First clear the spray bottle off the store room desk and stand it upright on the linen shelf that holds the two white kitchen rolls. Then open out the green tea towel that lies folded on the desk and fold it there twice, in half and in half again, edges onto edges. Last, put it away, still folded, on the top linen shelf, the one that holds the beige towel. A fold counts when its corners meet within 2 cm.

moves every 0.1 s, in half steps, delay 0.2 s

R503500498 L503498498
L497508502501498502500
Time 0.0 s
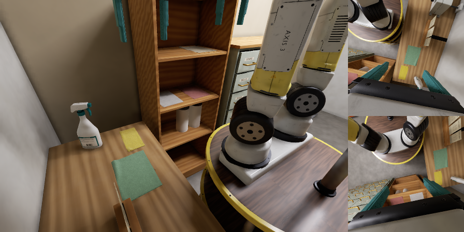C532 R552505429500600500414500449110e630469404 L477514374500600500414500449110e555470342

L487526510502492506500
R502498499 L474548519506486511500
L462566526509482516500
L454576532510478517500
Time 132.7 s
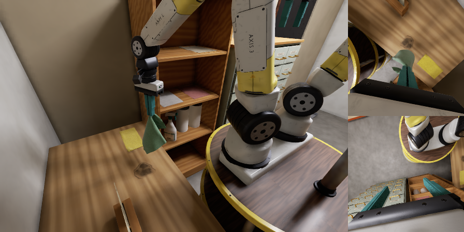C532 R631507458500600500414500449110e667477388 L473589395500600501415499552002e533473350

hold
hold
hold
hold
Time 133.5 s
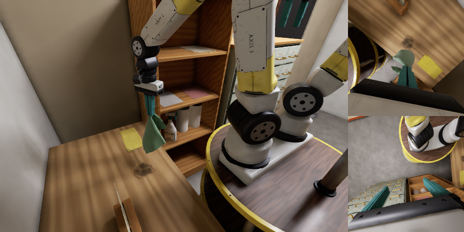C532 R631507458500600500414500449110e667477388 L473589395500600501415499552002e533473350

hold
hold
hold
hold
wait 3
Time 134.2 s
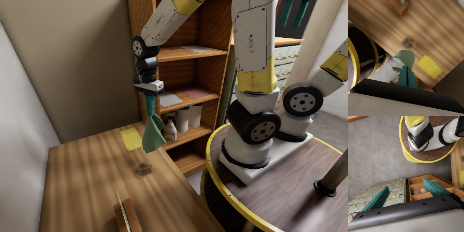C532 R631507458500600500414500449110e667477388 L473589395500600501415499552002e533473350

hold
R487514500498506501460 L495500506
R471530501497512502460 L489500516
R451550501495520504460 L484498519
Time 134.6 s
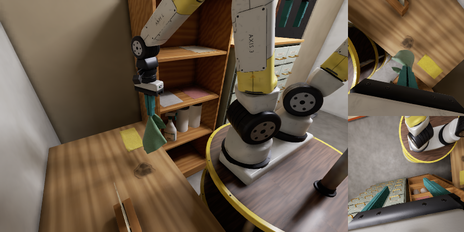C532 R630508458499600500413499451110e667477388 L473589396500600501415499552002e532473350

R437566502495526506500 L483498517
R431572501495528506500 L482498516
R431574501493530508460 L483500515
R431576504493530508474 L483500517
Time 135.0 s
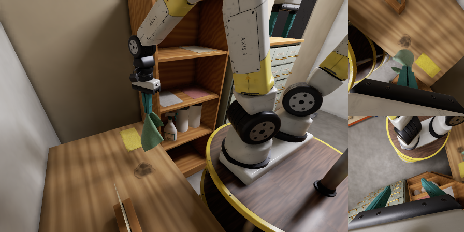C532 R616522459496600496406495468076e663476389 L469589400500600501415500552002e526475350

R430576507494530509500 L481500519
R429576505494532509500 L481498519e466514498
R428576503493532508500 L483498517
R428576503495530506500 L482500516
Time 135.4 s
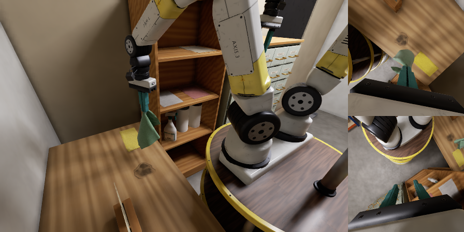C532 R601539461490599492401489491050e656473393 L465589404500600501415500552002e520478350

R431576504495530506500 L481500519
R430574499492530509500 L483500517
R428572493492530509500 L486498518
R427572489490530510500 L493498510
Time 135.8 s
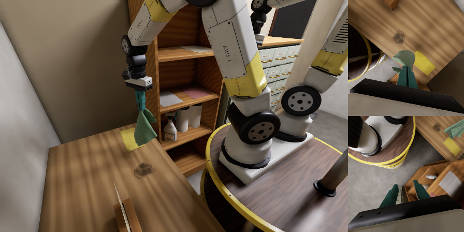C532 R584556461483598489402485515050e647471400 L460589409500600501415499552002e514480351

R425570486488528511500
R424564481487528512500
R421560477484528512500
R420558472482526513500
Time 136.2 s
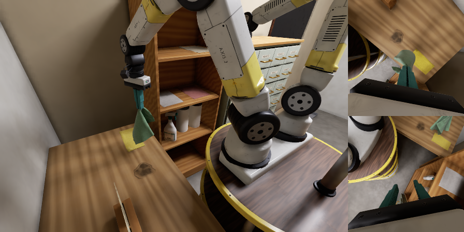C532 R568572458474595484409482538050e637470408 L459589410500600501415499552002e513481352

R419558468482526513500
R417558462480526513500
R416556457478524514500
R418552456479522515500
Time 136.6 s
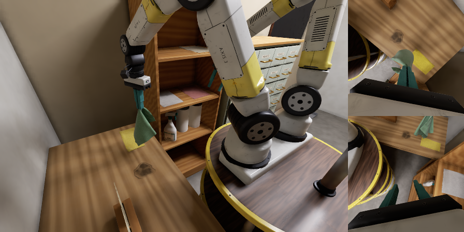C532 R549586451463590476421482558050e624472417 L459589410500600501415499552002e513481352

R420550455477524517500e435520540
R420550455477524517500
R418550456479524515500
R416548457477524517500
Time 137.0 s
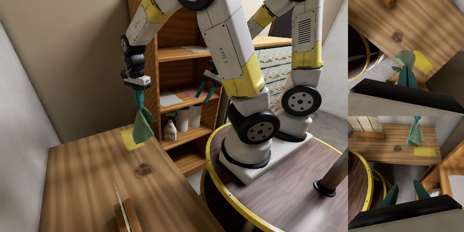C532 R531598441449580469434486574050e610476426 L459589410500600501415499552002e513481352

R416548453477522517500
R418546449477520519500
R421540444477518522500e426558552
R426532437477516527500
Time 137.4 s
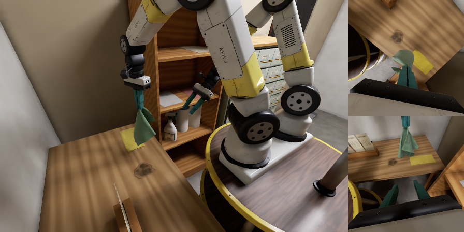C532 R512609431435568466449494586050e596485438 L459589410500600501415499552002e513481352

R427524432480512530500
R432514431483508530500
R440508432483506530500
R455502446487504527500
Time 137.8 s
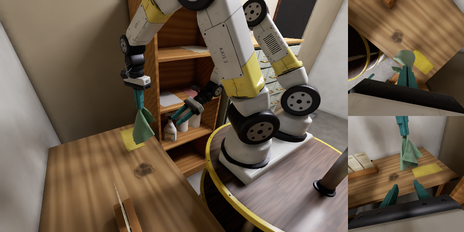C532 R496616416421548463457500590050e579499445 L459589410500600501415499552002e513481352

R469496465494502519500
R486494481
R498496494498500504500
hold
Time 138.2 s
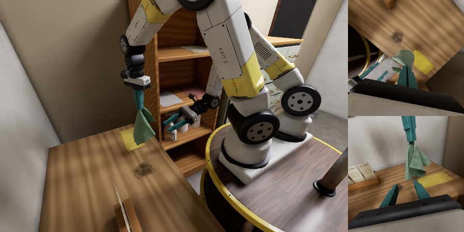C532 R489616408415535461459500591050e570508447 L459589410500600501415499552002e513481352

hold
hold
hold
hold
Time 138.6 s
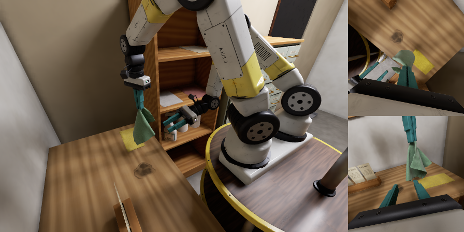C532 R489616408415534461459500591050e570508447 L459589410500600501415499552002e513481352

L504496499
hold
hold
hold
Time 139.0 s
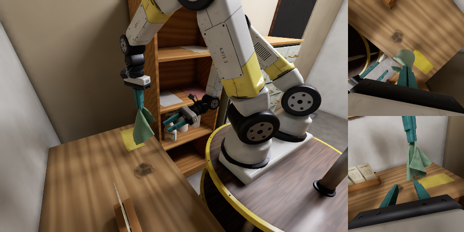C532 R489616408415534461459500591050e570508447 L459589410500600501415499552002e513481352

hold
hold
hold
hold
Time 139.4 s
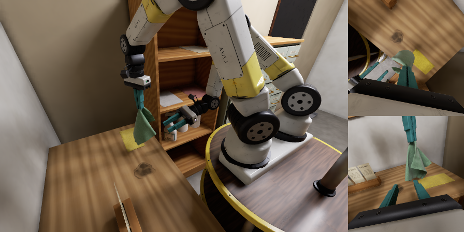C532 R489616408415534461459500591050e570508447 L459589410500600501415499552002e513481352

hold
hold
hold
hold
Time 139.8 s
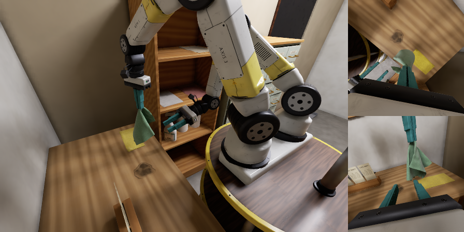C532 R489616408415534461459500591050e570508447 L459589410500600501415499552002e513481352

hold
hold
hold
hold
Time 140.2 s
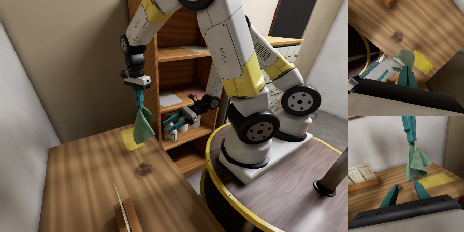C532 R489616408415534461459500591050e570508447 L459589410500600501415499552002e513481352

hold
hold
hold
hold
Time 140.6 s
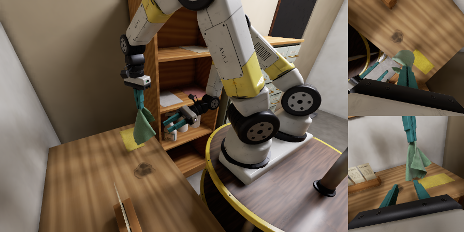C532 R489616408415534461459500591050e570508447 L459589410500600501415499552002e513481352

hold
hold
hold
hold
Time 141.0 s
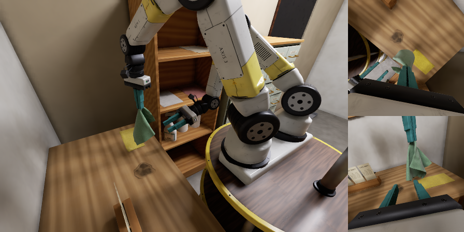C532 R489616408415534461459500591050e570508447 L459589410500600501415499552002e513481352

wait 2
R500498500501500502492
R489500496502500499500
R476504491
R466508488500498497500
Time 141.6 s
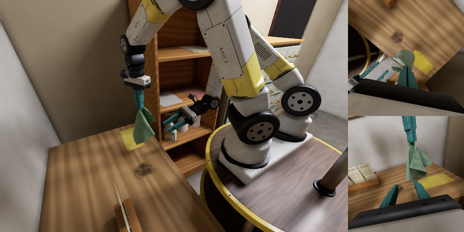C532 R488616408414534461459500591050e569508447 L459589410500600501415499552002e513481352

R459510485500498497500
R460510483503498498500 L503498500
R463512483
R467514482
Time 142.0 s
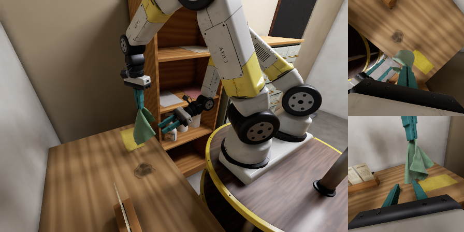C532 R479618405416537460457500590042e564511444 L459589410500600501415499552002e513481352

R468514484
R471510484
R478508487
R490504493
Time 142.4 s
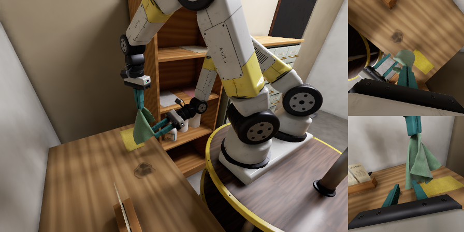C532 R471621401416537460457499590042e559515441 L459589410500600501415499552002e513481352

R498500497
hold
R502496499500500500460
R503498500500500500460
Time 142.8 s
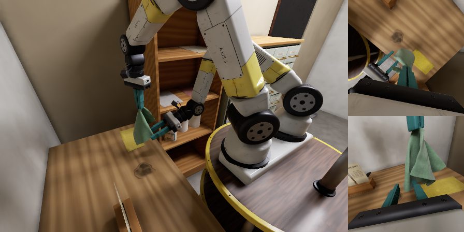C532 R469622400416537460457499590042e558516440 L459589410500600501415499552002e513481352

R503498500500500500460
R504498499500500500460
hold
hold
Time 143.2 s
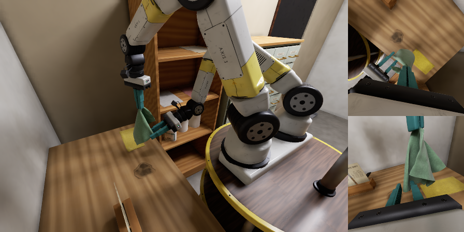C532 R469622400416537460457499590008e558515440 L459589410500600501415499552002e513481352

hold
hold
hold
hold
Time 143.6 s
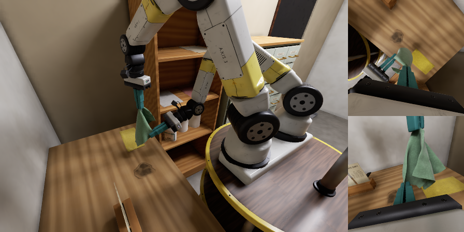C532 R469622400416537460457499590003e558515440 L459589410500600501415499552002e513481352

hold
R502498499
hold
hold
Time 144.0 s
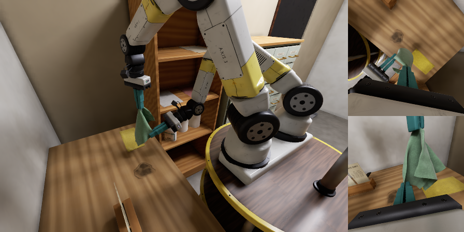C532 R469622400416537460457499590003e558515440 L459589410500600501415499552002e513481352

hold
hold
hold
hold
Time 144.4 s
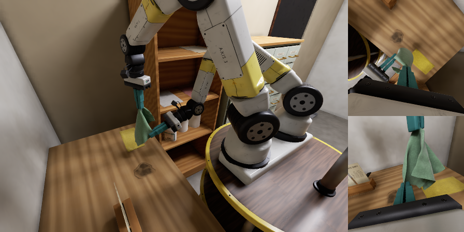C532 R469622400416537460457499590003e558515440 L459589410500600501415499552002e513481352

hold
hold
R508492504 L506494501500496500500
R514486509502500499500 L511488504500490500500
R523478515505500496500 L516480508500482500500
